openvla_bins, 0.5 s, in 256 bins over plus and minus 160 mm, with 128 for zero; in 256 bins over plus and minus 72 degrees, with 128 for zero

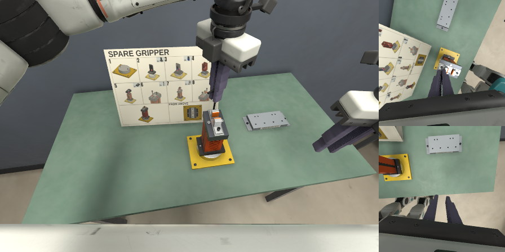R 349 52 402, 0 58 82, 100 5 -4, 24. L 72 -83 428, 1 58 82, 59 65 -47, 4. Base. Head 0 54. Camera 1360, 0 -58 -81

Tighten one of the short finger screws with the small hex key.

128 128 128 128 128 128 49 128 125 125 128 123 120 0 128 128 128 128 128
